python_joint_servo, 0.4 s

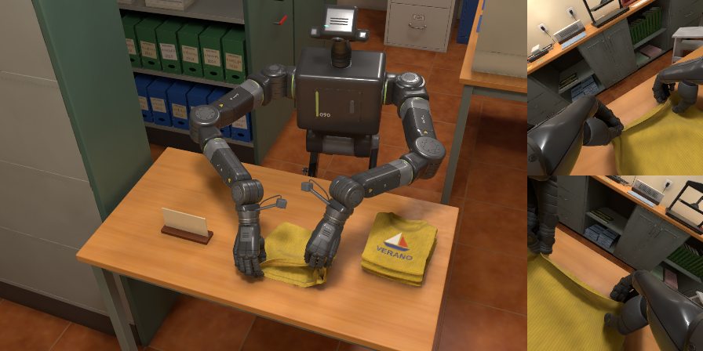R joints 99 33 -101 76 71 -49 61, 670 -144 23, -4 23 -97, 100 -6 -5, 29, tips 15 25 124, 21 69 126, 4 69 125, -12 69 122, -28 71 109. L joints 93 14 -77 60 71 -63 37, 679 0 91, -11 -21 -97, -97 25 5, 0, tips 14 -45 124, 22 -51 126, 4 -51 126, -12 -47 121, -28 -49 110. Torso joints 196. Base. Camera 1717 157 1260, -75 -20 -64, -22 98 -5
right.servo_j([1.730, 0.575, -1.763, 1.333, 1.241, -0.864, 1.071])
right.gripper.move(0.029)
right.move_thumb(0.015, 0.025, 0.124)
right.move_index(0.021, 0.069, 0.126)
right.move_middle(0.004, 0.069, 0.125)
right.move_ring(-0.012, 0.069, 0.122)
right.move_little(-0.028, 0.071, 0.109)
left.servo_j([1.631, 0.236, -1.341, 1.049, 1.244, -1.097, 0.651])
left.gripper.move(0.000)
left.move_thumb(0.014, -0.045, 0.124)
left.move_index(0.022, -0.051, 0.126)
left.move_middle(0.004, -0.051, 0.126)
left.move_ring(-0.012, -0.047, 0.121)
left.move_little(-0.028, -0.049, 0.110)
torso.move(0.196)
base.move(0.000, 0.000, 0.000)

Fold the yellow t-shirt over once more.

right.servo_j([1.731, 0.578, -1.762, 1.338, 1.240, -0.867, 1.072])
right.gripper.move(0.023)
right.move_thumb(0.015, 0.030, 0.124)
right.move_index(0.021, 0.063, 0.126)
right.move_middle(0.004, 0.065, 0.125)
right.move_ring(-0.012, 0.064, 0.122)
right.move_little(-0.028, 0.066, 0.109)
left.move_thumb(0.018, -0.067, 0.115)
left.move_index(0.020, -0.037, 0.120)
left.move_middle(0.005, -0.044, 0.122)
